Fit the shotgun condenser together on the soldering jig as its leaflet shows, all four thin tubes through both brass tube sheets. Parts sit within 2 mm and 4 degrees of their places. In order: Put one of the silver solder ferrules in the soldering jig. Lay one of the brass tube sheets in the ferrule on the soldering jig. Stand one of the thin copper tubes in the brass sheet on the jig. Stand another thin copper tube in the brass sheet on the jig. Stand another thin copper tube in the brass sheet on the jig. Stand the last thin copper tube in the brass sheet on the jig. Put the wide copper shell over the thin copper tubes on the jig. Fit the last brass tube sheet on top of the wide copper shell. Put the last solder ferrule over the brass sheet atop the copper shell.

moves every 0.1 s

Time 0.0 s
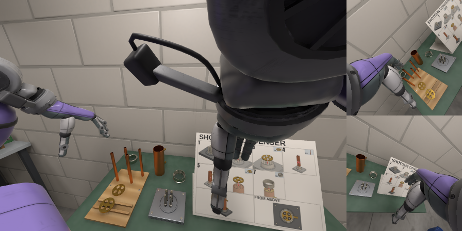C520 R522538286500600500552500586096t515488623i521606624m504606625r487607622e581507252 L433549325500600500448500414096t515512623i521394624m504394625r487393622e387560275 E532520

hold
B500500505
B500499517
B499497534
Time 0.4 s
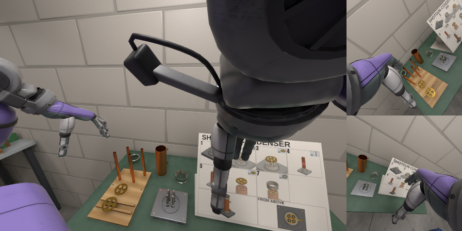C520 R523540291500600500552500586096t515488623i521606624m504606625r487607622e583509256 L434551329500600500449500414096t515512623i521394624m504394625r487393622e389561280 E532520

B498495551
B498494563
B498494570
B499494572
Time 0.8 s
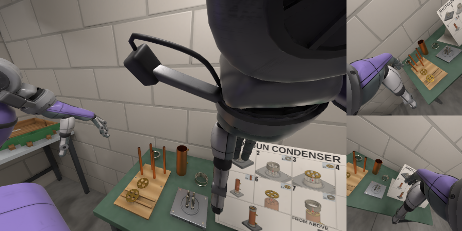C520 R518536289500600500550500587096t515488623i521606624m504606625r487607622e579505254 L428547325500600500450500413096t515512623i521394624m504394625r487393622e384558277 E532520

B499494569
B499495561
B499496549
B499497533
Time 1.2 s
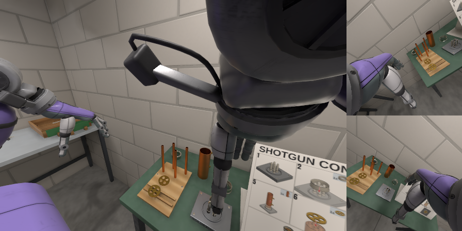C520 R525538288500600500553500585096t515488623i521606624m504606625r487607622e584507253 L436550327500600500447500415096t515512623i521394624m504394625r487393622e390560279 E532520

B499499515
hold
hold
hold
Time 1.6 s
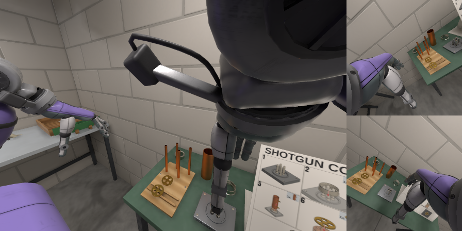C520 R521538287500600500552500585096t515488623i521606624m504606625r487607622e580507252 L433549326500600500448500415096t515512623i521394624m504394625r487393622e386560276 E532520

hold
hold
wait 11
Li501500500r500507501
Li502500500m501500500r500533498
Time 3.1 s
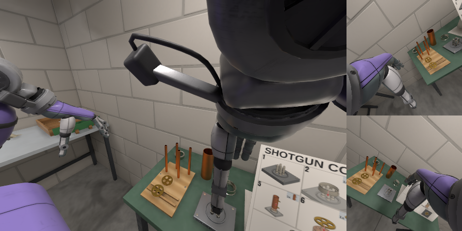C520 R521538287500600500552500585096t515488623i521606624m504606625r487607622e580507252 L433549325500600500448500415096t515512623i522394624m504394625r487397622e386560276 E532520

Lm502500500r502562474
Li502500500r502556453
Lr504531450
Lr502508472
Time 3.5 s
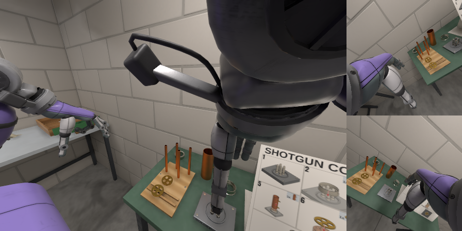C520 R521538287500600500552500585096t515488623i521606624m504606625r487607622e580507252 L433549325500600500448500415096t515512623i524395624m506394625r490460574e386560276 E532520

hold
Lr500500495
R505502501500499500500e506499495
R516507502500498500500e516496484
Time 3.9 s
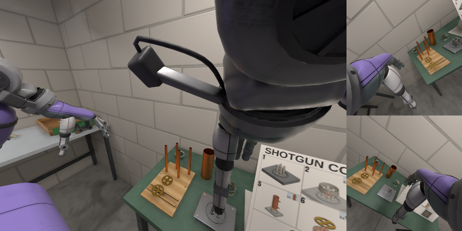C520 R523539287500600500551500586096t515488623i521606624m504606625r487607622e581507252 L433549326500600500448500415096t515512623i524395624m506394625r490460567e386560276 E532520

R528513502500497500500e528494471
R538517503500495500500e535496462
R543519503500494500500e538508462
R545522504500494500500e537521466
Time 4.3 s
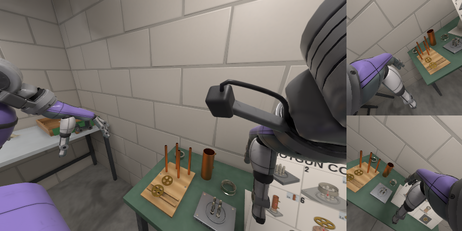C520 R537547291500600500545500589096t515488623i521606624m504606625r487607622e593507240 L432550328500600500448500415096t515512623i524395624m506394625r490460566e385561278 E532520

R544523503500494500500e534528468
R545521504500494500500
R547521503500494500500
R548522503500494500500
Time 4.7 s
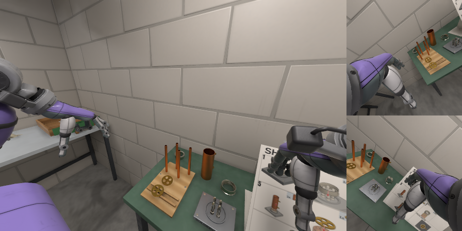C520 R556556292500600500537500593096t515488623i521606624m504606625r487607622e606519227 L432550328500600500448500415096t515512623i524395624m506394625r490460566e385560278 E532520

R546523503501494500500e520532464
R545522503501495500500
R541520502500495500500
R533515502500496500500
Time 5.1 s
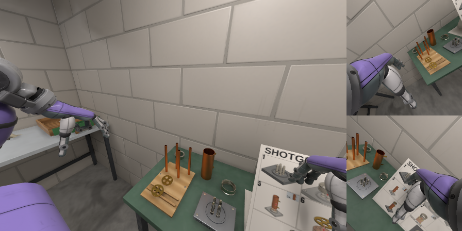C520 R575563291500600500530500596096t515488623i521606624m504606625r487607622e614529211 L433549325500600500448500415096t515512623i524395624m506394625r490460566e386560276 E532520

R521510502500497500500
R509505502
hold
R500500500
hold
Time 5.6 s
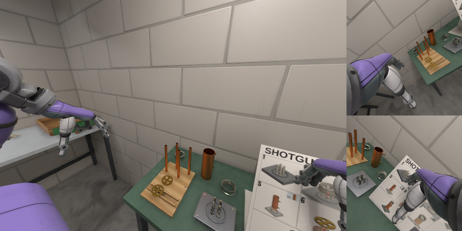C520 R578565292500600500528500596096t515488623i521606624m504606625r487607622e615532207 L433549325500600500448500415096t515512623i524395624m506394625r490460566e386560276 E532520

hold
L501501501
L502502502500501499500
L504503504499501498500e502504503
L506504505499501497500e504505505
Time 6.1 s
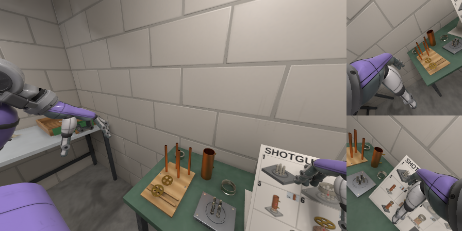C520 R578565292500600500528500596096t515488623i521606624m504606625r487607622e615532207 L434550326501600500447500415096t515512623i524395624m506394625r490460566e386560276 E532520

L508505507498502497500e505506507
L510507508498503496500e506507507
L513508510498503495500e507508508
L515508511498503495500e508509510
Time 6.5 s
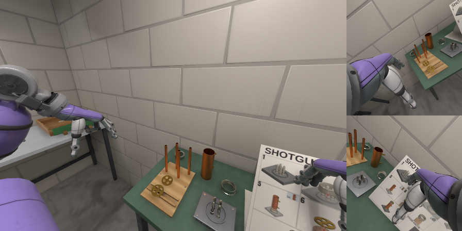C520 R578565292500600500528500596096t515488623i521606624m504606625r487607622e615532207 L438553329507600497444501417096t515512623i524395624m506394625r490460566e389563279 E532520

L518509512498504495500e510509512
L521509513498505494500e511510513
L525509514498505494500e513509515
L527509514498506495500e514508516
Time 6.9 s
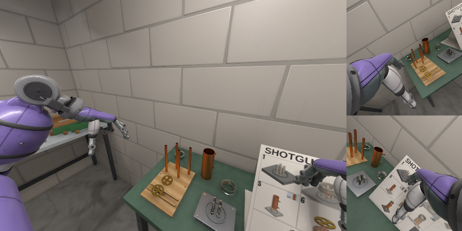C520 R578565292500600500528500596096t515488623i521606624m504606625r487607622e615532207 L447556335514599493439503421096t515512623i524395624m506394625r490460566e393566285 E532520

L530508515498506495500e516507518
L532508514499507495500e517506519
L536507514499507495500e518505520
L537505512499508496500e519503520
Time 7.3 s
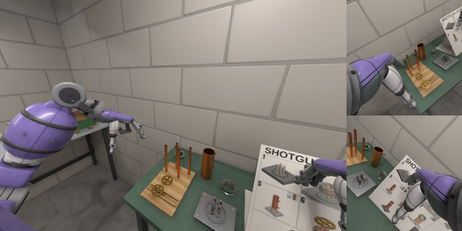C520 R578565292500600500528500596096t515488623i521606624m504606625r487607622e615532207 L460559340519597488432505427096t515512623i524395624m506394625r490460566e400568293 E532520

L539504512500508497500e520500521
L540503511501508498500e521498521
L540503509501507499500e520496520
L540501508501507500500e521493520
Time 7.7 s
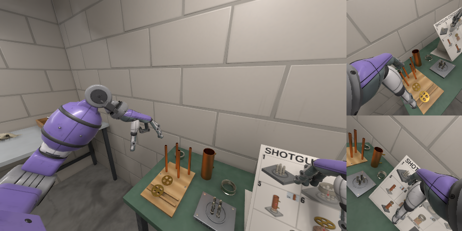C520 R578565292500600500528500596096t515488623i521606624m504606625r487607622e615532207 L477561345520597486424506435096t515512623i524395624m506394625r490460566e408567301 E532520

L538501507502507501500e520491519
L536500507503507501500e518488518
L534500505503506502500e516487516
L531499505504505503500e516484515
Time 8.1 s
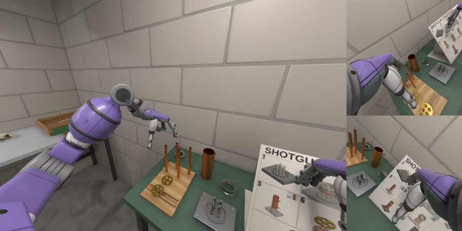C520 R578565292500600500528500596096t515488623i521606624m504606625r487607622e615532207 L491561348515598487418505443096t515512623i524395624m506394625r490460566e416562309 E532520

L529499505504505503500e514483513
L525500505504504504500e514483512
L522499505504503504500e511483510
L518498505505503504500e509483508
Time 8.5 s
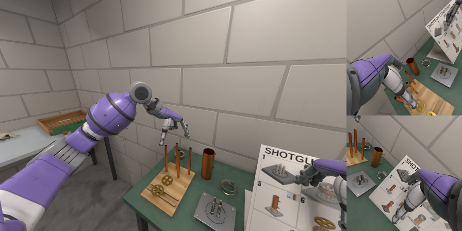C520 R578565292500600500528500596096t515488623i521606624m504606625r487607622e615532207 L502561350508599491414503449096t515512623i524395624m506394625r490460566e422555315 E532520

L515499505505502503500e507485506
L512499504504502503500e506486505
L510500504504501503500e507487505
L508499504503501503500e506489504
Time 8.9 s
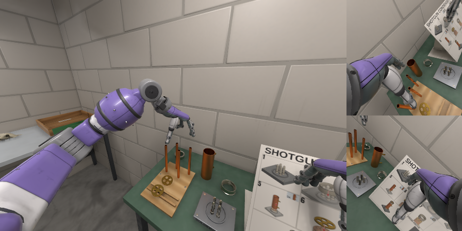C520 R578565292500600500528500596096t515488623i521606624m504606625r487607622e615532207 L507560352503600497413501451096t515512623i524395624m506394625r490460566e425549317 E532520

L506499504503501503500e505491503
L504499503e503493502
L502500501501500501500e501495501
L501500500
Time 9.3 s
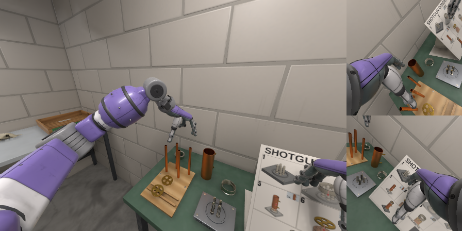C520 R578565292500600500528500596096t515488623i521606624m504606625r487607622e615532207 L509560354500600499412500452096t515512623i524395624m506394625r490460566e426546318 E532520

L500499500501500500500
hold
hold
hold
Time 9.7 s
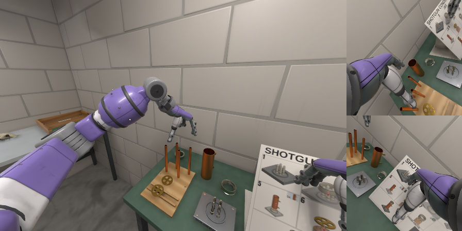C520 R578565292500600500528500596096t515488623i521606624m504606625r487607622e615532207 L509560354500600500412500452096t515512623i524395624m506394625r490460566e426546318 E532520

L509509493t500495501i500508501m500506500
L518519486t500489501m500511500
L527528479t500492501i500507501m500505500
L530531477t500494500i500503500m500505500
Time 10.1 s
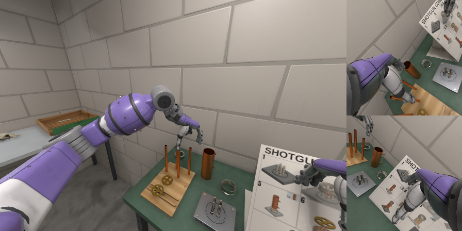C520 R578565292500600500528500596096t515488623i521606624m504606625r487607622e615532207 L517568348500600500412500452086t515503624i524403626m506402625r490460566e428549318 E532520

L533534476t500496501i500503500r500500499
L536534477t500490501i500506500m500506500r500500497
L538535481t500498500i499500500m500501500r499500500
L539535487t500503499i500499500r500500501
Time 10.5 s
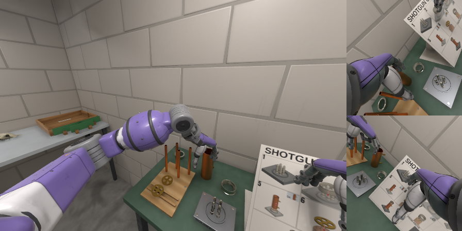C520 R578565292500600500528500596096t515488623i521606624m504606625r487607622e615532207 L532582339500600500412500452076t515497625i523406626m506406625r490460565e438556320 E532520

L539536495e531515502
L539535501
L539533507t500501500
L540533509
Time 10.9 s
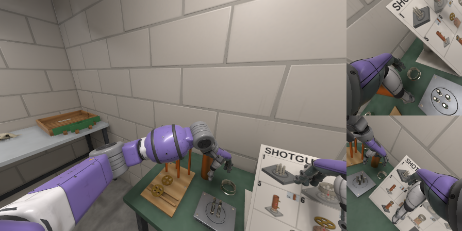C520 R578565292500600500528500596096t515488623i521606624m504606625r487607622e615532207 L548596340500600500412500452082t515502624i524405626m506404625r490460566e452562320 E532520

L540531511
L536528510
L525523508
L514518505
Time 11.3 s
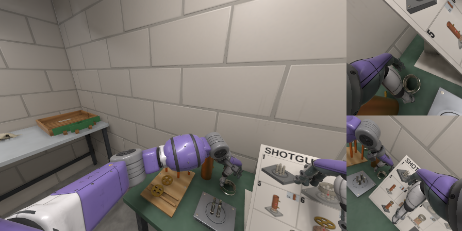C520 R578565292500600500528500596096t515488623i521606624m504606625r487607622e615532207 L561608343499600500412499452082t515502624i524405626m506404625r490460566e466567318 E532520

L506511504
L502507502
hold
L500502500
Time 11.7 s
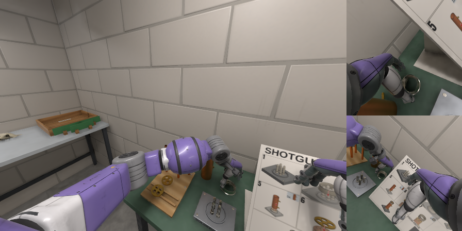C520 R578565292500600500528500596096t515488623i521606624m504606625r487607622e615532207 L562610344500600500412500452082t515502624i524405626m506404625r490460566e467568317 E532520

hold
hold
hold
E496509
E484533
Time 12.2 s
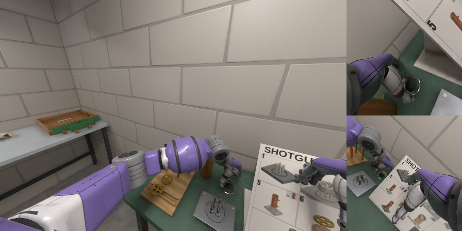C520 R578565292500600500528500596096t515488623i521606624m504606625r487607622e615531207 L562610344500600500412500452082t515502624i524405626m506404625r490460566e467568317 E531521

E468565
E454593
E449602
E456588
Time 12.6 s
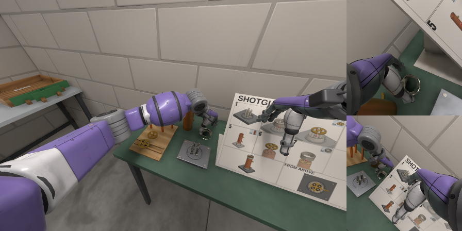C538 R565554306500600500513500599096t515488623i521606624m504606625r487607622e613521227 L541600355500600500421500439082t515502624i524405626m506404625r490460566e451558314 E521541

E472557
hold
hold
hold
